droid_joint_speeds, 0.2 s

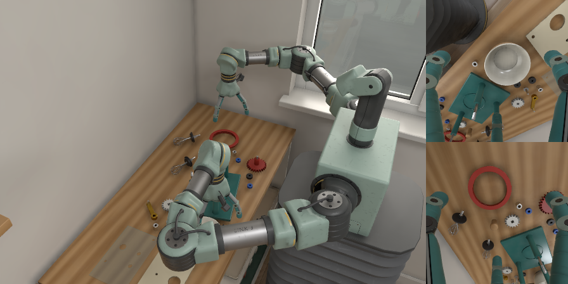R joints 95 50 -95 80 -122 109 39, 559 -362 1067, 0 0 -100, -72 69 0, 142, tips 0 -81 147, 70 40 147, -70 41 147. L joints 83 40 -77 129 -132 124 122, 378 158 1066, 0 0 -100, 23 97 0, 142, tips 0 79 147, 68 -39 147, -68 -39 147. Torso joints 459. Base. Camera 34 899 2039, 33 -69 -64, -90 -43 0

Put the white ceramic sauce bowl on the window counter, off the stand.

done
